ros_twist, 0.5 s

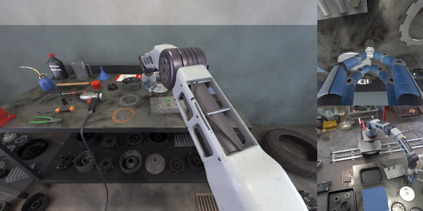R 1135 253 72, 47 0 -88, -1 100 0, 13, tips 18 -14 147, 18 14 147, -18 7 147, -18 -7 147. Base. Camera 327 190 487, 81 0 -59, 0 -100 0

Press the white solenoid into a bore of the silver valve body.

twist: {linear: {x: 0.000, y: 0.000, z: 0.012}, angular: {x: 0.00, y: 0.00, z: 0.00}}
gripper: {position: 0.000}
thumb: {thumb_x: 0.000, thumb_y: 0.016, thumb_z: -0.006}
index: {index_x: 0.000, index_y: -0.021, index_z: -0.009}
middle: {middle_x: 0.000, middle_y: -0.017, middle_z: -0.010}
ring: {ring_x: 0.000, ring_y: 0.017, ring_z: -0.010}
cmd_vel: {linear: {x: 0.000, y: 0.000}, angular: {z: 0.000}}
